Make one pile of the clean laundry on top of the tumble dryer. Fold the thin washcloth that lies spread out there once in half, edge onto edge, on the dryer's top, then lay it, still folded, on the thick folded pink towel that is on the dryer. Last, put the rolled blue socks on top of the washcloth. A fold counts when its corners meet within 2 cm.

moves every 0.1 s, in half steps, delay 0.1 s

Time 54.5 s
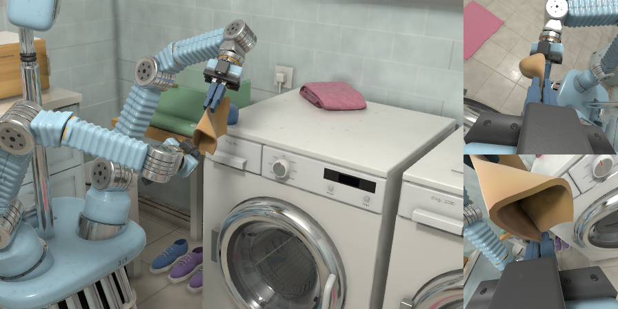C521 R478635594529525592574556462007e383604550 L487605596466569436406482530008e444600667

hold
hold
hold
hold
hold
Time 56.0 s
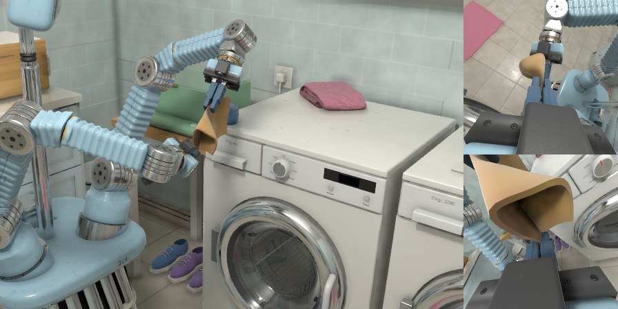C521 R478635594529525592574556462007e383604550 L487605596466569436406482530008e444600667

hold
hold
hold
hold
hold
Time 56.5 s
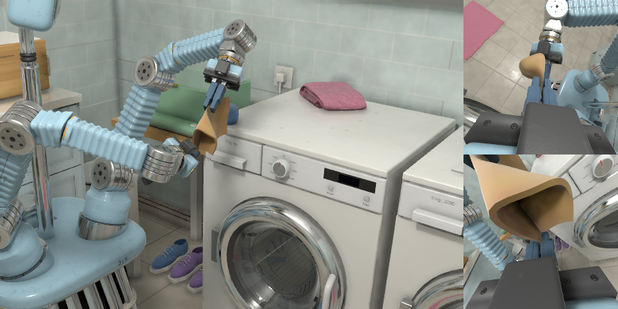C521 R478635594529525592574556462007e383604550 L487605596466569436406482530008e444600667

hold
hold
hold
hold
hold
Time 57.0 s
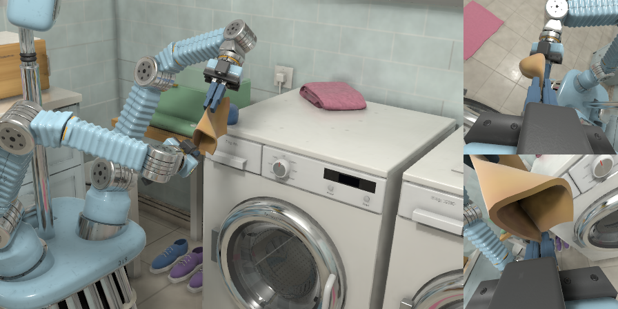C521 R478635594529525592574556462007e383604550 L487605596466569436406482530008e444600667

hold
hold
hold
hold
hold
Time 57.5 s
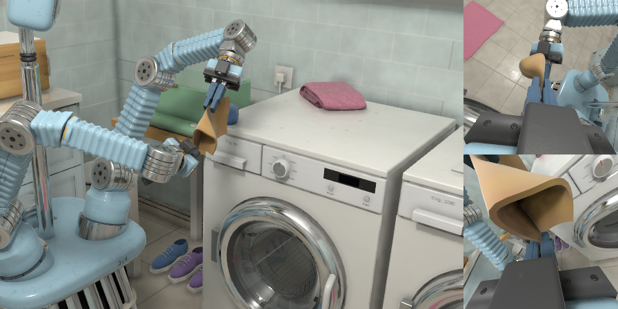C521 R478635594529525592574556462007e383604550 L487605596466569436406482530008e444600667

hold
hold
hold
hold
hold
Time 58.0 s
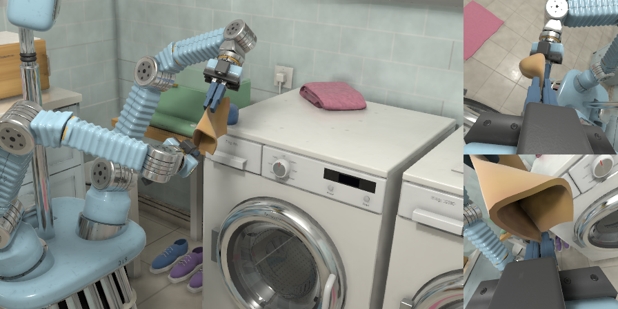C521 R478635594529525592574556462007e383604550 L487605596466569436406482530008e444600667

hold
hold
hold
hold
hold
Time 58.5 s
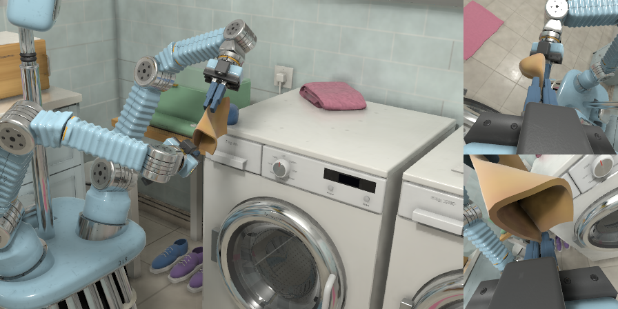C521 R478635594529525592574556462007e383604550 L487605596466569436406482530008e444600667

R500498497491494473500
R503500494480486444500
R506500494476482426500
R506498497474478417500
R506496497472476416500
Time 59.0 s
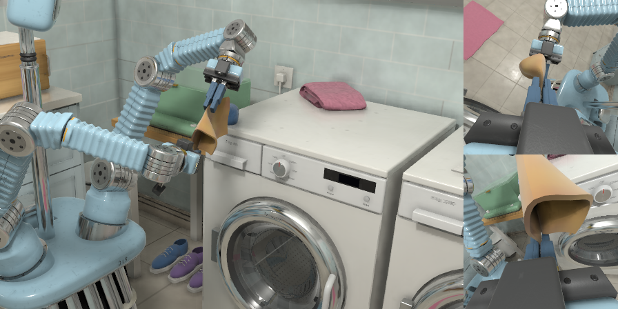C521 R479636593530526592593514466007e383605549 L487605596466569436406482530008e444600667

R507496499474476414500e511506497
R507494499474476414500
R507490499475476416495
R506490497478478424500
R503492500480482439500
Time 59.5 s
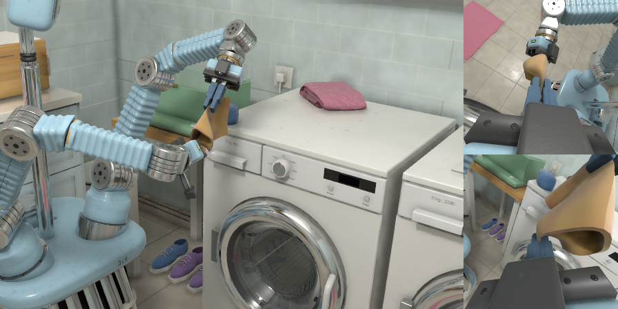C521 R482634593529526592574433496003e386607546 L487605596466569436406482530008e444600667

R500492500486488456500
R500494500492494474515
R499496499497498489500
hold
R497496500
